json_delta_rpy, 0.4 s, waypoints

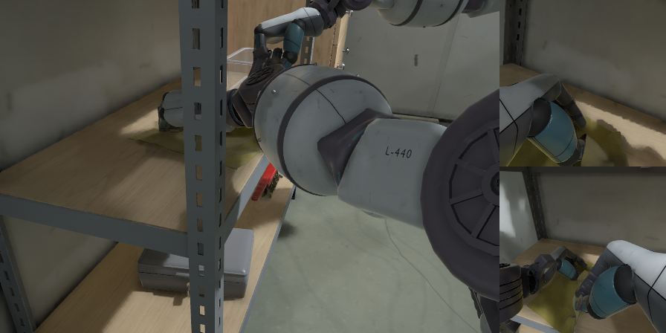R 518 -206 566, 5 52 -85, 100 2 7, 0, tips 21 50 154, 25 66 155, 9 56 78. L 683 -160 474, 45 -65 -62, -87 -48 -12, 11, tips 22 -36 152, 24 -79 154, 9 -54 92. Camera 359 517 757, 22 -86 -45, -96 -27 4

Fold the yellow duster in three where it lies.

{"right": {"position": {"x": -0.4, "y": -0.6, "z": -0.4}, "rotation": {"roll": 0.1, "pitch": 0.4, "yaw": -0.2}, "grip": 0.01, "thumb": {"thumb_x": 2.1, "thumb_y": 17.3, "thumb_z": -6.3}, "index": {"index_x": 3.0, "index_y": -18.1, "index_z": -6.8}, "middle": {"middle_x": 0.0, "middle_y": -0.3, "middle_z": 0.2}}, "left": {"position": {"x": 5.2, "y": 3.6, "z": 0.0}, "rotation": {"roll": 0.0, "pitch": 0.0, "yaw": 0.1}, "grip": 0.13, "thumb": {"thumb_x": -0.3, "thumb_y": 2.4, "thumb_z": 0.8}, "index": {"index_x": -0.7, "index_y": -4.1, "index_z": 0.9}, "middle": {"middle_x": -0.1, "middle_y": 0.0, "middle_z": 1.1}}}
